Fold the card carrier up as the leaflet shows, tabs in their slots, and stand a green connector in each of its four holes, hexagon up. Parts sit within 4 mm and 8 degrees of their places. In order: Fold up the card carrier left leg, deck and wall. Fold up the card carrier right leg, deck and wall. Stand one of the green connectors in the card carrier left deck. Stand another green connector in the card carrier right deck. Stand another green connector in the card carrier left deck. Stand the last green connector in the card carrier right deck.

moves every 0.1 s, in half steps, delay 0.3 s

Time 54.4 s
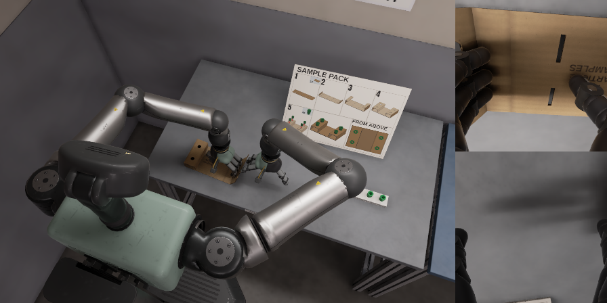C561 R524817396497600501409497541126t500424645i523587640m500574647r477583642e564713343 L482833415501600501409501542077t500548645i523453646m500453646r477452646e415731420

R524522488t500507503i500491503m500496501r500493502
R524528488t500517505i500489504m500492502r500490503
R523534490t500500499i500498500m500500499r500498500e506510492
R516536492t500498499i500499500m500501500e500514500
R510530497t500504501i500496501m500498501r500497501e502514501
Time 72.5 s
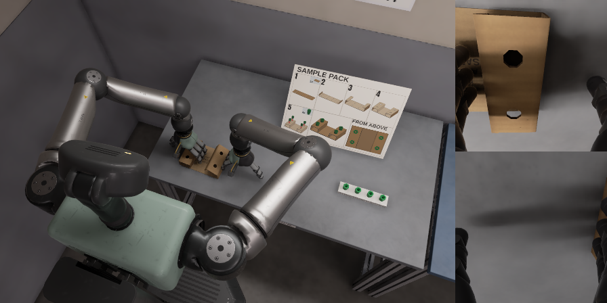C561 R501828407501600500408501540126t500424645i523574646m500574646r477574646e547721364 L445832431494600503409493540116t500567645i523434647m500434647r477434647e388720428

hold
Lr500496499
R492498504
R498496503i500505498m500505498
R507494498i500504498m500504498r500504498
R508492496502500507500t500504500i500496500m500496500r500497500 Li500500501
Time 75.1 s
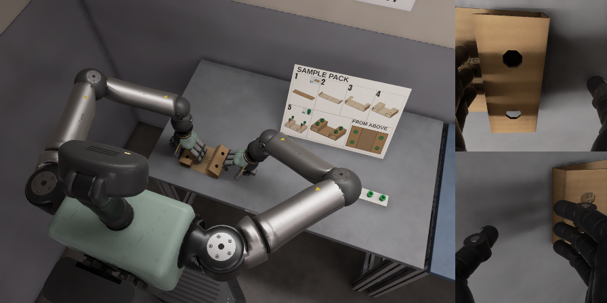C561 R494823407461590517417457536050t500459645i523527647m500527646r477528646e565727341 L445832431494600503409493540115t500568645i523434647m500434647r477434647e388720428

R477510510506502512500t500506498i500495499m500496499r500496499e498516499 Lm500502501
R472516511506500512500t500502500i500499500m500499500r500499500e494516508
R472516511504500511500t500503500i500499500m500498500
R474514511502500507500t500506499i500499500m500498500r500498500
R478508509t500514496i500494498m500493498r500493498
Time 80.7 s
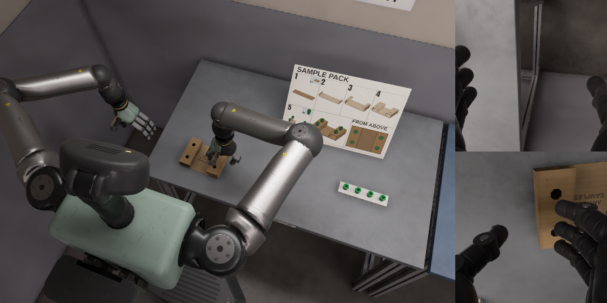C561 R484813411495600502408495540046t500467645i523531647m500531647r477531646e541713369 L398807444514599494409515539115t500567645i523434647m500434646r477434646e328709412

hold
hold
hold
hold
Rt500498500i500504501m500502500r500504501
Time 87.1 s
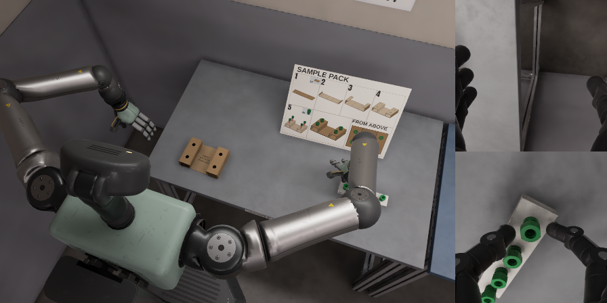C561 R597827388500600500480500598027t500477645i523602629m500522647r477598633e572722326 L398807443514599494409515539115t500567645i523434647m500434646r477434646e328710411

Rt500504500m500495500
Rt500504500m500495500
R500498497t500502499m500496498
Rt500507497i500496503m500487494r500502498
Rt500513495i500494505m500480490r500499501
Rt500514494i500494505m500479490r500496503
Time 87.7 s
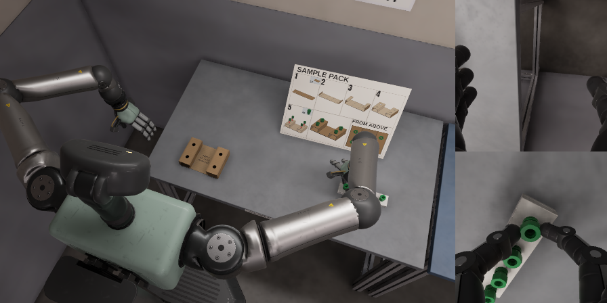C561 R598827388500600500480500598017t500481645i523602629m500516647r477598633e572722326 L398807443514599494409515539115t500567645i523434647m500434646r477434646e328710411

R498492499t500514494i500494505r500495504
R498484499i500494505r500495504
R498476499i500493505r500495504e499486504
R497472498t500513495i500493504e500484503
R497466498i500493504e500484500
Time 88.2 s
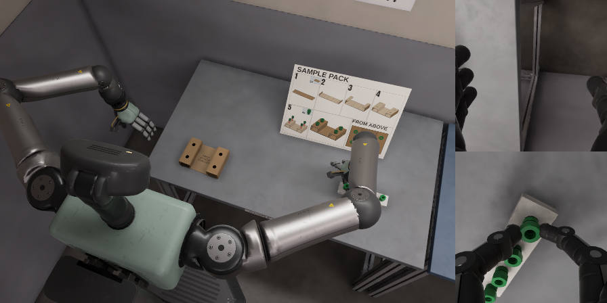C561 R598825388500600500480500598014t500482644i523594636m500514646r477593637e572721326 L398807443514599494409515539115t500567645i523434647m500434646r477434646e328710411

R500464497i500493504
R498474499i500493504
Ri500493504
hold
hold
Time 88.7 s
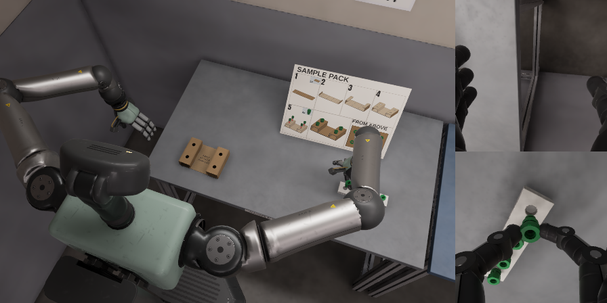C561 R598818388500600500480500598014t500482644i523584642m500514646r477587641e573717324 L398807443514599494409515539115t500567645i523434647m500434646r477434646e328710412

R459486511500496500500
R416474524503492500500
R397476530503492500500
R394486530502492501500e493492522
R394492530502492501500e491490528
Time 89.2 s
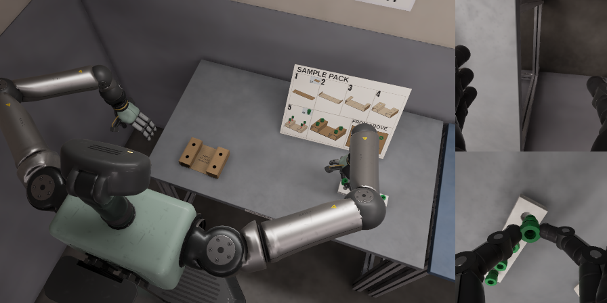C561 R589815391500600500477500597014t500482644i523579645m500514646r477587641e573716323 L398807443514599494409515539115t500567645i523434647m500434646r477434646e328709412

R397496530502492501500
R397496530502492501500
R395494533503490502500
R396494531503490502500
R396494531502492501500e476498555
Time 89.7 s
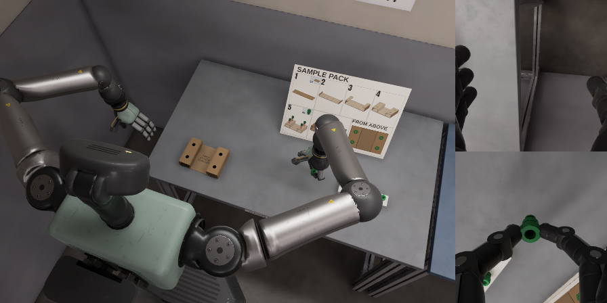C561 R561813400500600502470498595014t500482644i523579645m500514646r477587641e570714330 L398807443514599494409515539115t500567645i523434647m500434646r477434646e328709412

R397494532502492501500e468496561
R397494532502490501500e465496562
R397494532503490502500e460498562
R397494532504492501500
R400494532503492500500
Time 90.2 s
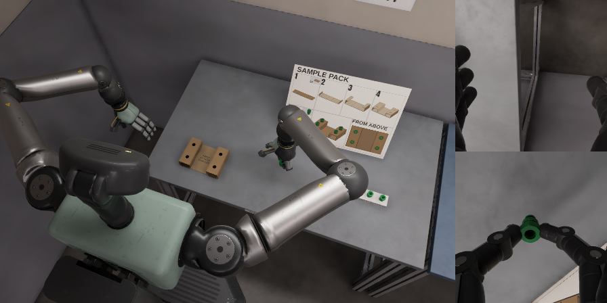C561 R533812409499600504461496592014t500482644i523579645m500514646r477587641e563714345 L397807443514599494409515539115t500567645i523434647m500434646r477434646e328709412

R397494532502490501500
R397494532503490502500
R400494532503492502500e437500560
R400496532502492501500e428496561
R400496532502492501500
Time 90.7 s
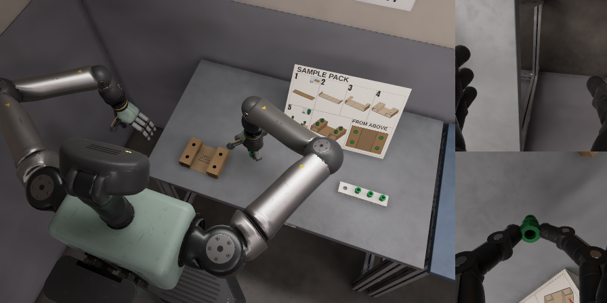C561 R502811420498600506453493588014t500482644i523579645m500514646r477587641e550715361 L397807444514599494409515539115t500567645i523434647m500434646r477434646e328709412

R399496531503492502500
R397496532504490501500
R399500531504490501500
R400504529503492502500e412504539
R412508526503492502500e419506531
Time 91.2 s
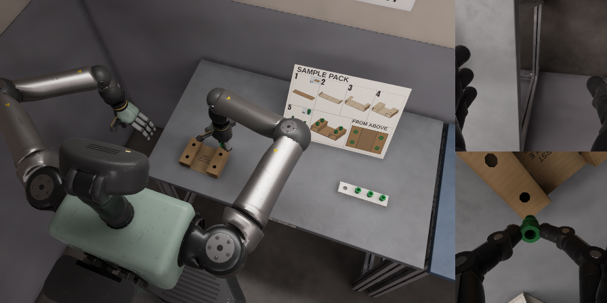C561 R476810429497600508447492584014t500482644i523579645m500514646r477587641e530715376 L397807444514599494409515539115t500567645i523434647m500434646r477434646e328709412

R426510521503492500500
R446518514503494500500
R466524509
R485516503502498501500
hold
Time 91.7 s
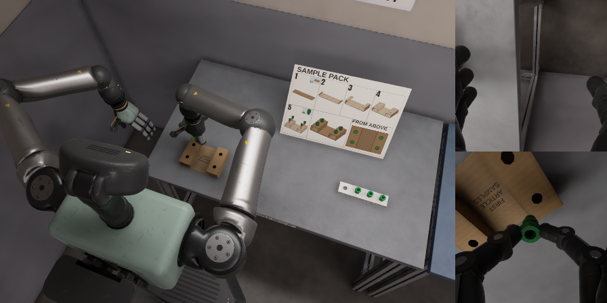C561 R454813436496600509441490580014t500482644i523579645m500514646r477587641e510718384 L397807444514599494409515539115t500567645i523434647m500434646r477434646e328710411

R502498497502500501500
hold
hold
R500500493502500501500
R502504491503502502500
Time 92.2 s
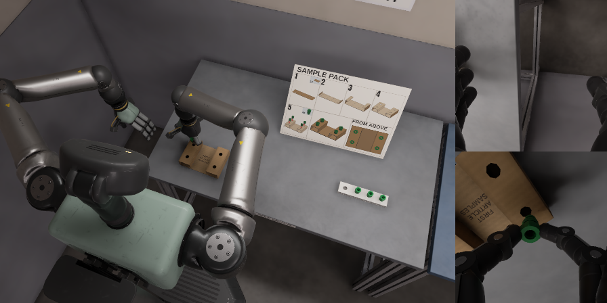C561 R452816437495599510440490580014t500482644i523579645m500514646r477587641e508720385 L397807443514599494409515539115t500567645i523434647m500434646r477434646e328710411

R503504490
R503504490502502504500
R500508493
R502510497
R501510498
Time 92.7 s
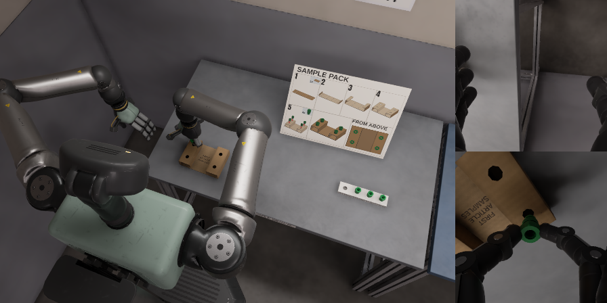C561 R452817435494599511441487580014t500482644i523579645m500514646r477587641e511721384 L397807443514599494409515539115t500567645i523434647m500434646r477434646e328710411

R501508498
R500506497
R500506497
R500504500
R499502502
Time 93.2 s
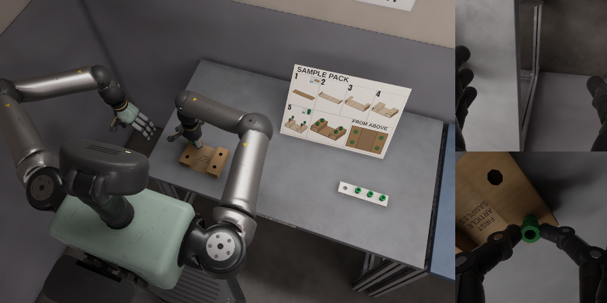C561 R452820436493599511442487580014t500482644i523579645m500514646r477587641e511723384 L397807444514599494409515539115t500567645i523434647m500434646r477434646e328710411

R498504499
R500508497
R501508498500500497500
R501506498498500496500
R500504497
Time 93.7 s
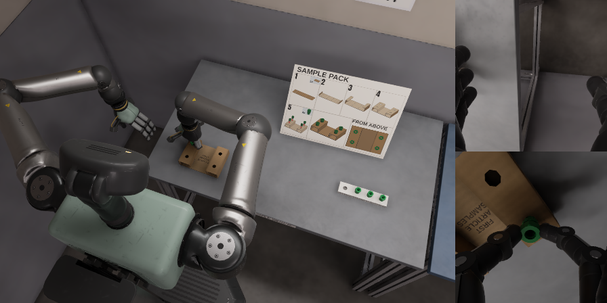C561 R451822436493599511442487580014t500482644i523579645m500514646r477587641e510724384 L397807444514599494409515539115t500567645i523434647m500434646r477434646e328710411

hold
R502498497502500501500
hold
hold
hold
